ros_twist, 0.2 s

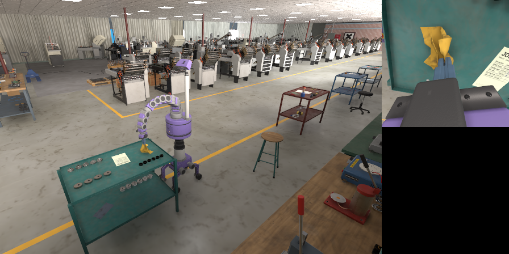R 600 128 134, -1 1 -100, 92 40 -1, 2. Base. Camera 1516 1916 1256, -61 -67 -43, -74 67 0

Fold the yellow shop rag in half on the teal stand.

twist: {linear: {x: 0.117, y: 0.029, z: -0.128}, angular: {x: 0.00, y: 0.00, z: 0.00}}
gripper: {position: 0.000}
cmd_vel: {linear: {x: 0.000, y: 0.000}, angular: {z: 0.00}}
